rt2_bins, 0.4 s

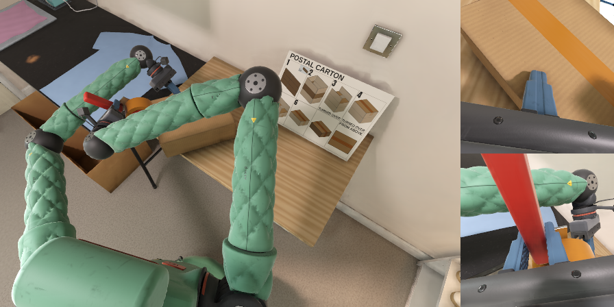R 653 261 1037, 94 22 -25, 33 -73 60, 22. L 822 75 925, -34 -69 -64, -89 45 -1, 0. Camera 118 -226 1703, 48 6 -87, 9 -100 -2

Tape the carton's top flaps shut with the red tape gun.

0 120 143 144 138 132 129 255 128 127 128 128 128 128 255
